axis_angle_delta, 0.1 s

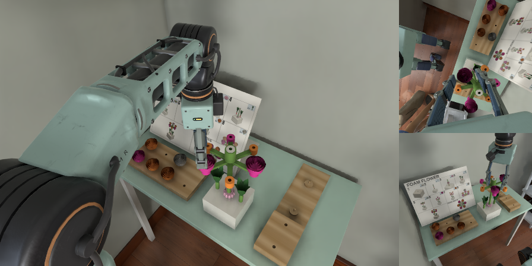R 414 109 327, 0 0 -100, 82 58 0, 59. Base. Camera 84 -157 842, 53 43 -73, 58 -81 -6

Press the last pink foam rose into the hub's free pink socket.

position: -0.1 4.4 0.8; rotation: 0.56 0.33 0.76 1.1
base: 0.0 0.0 0.0
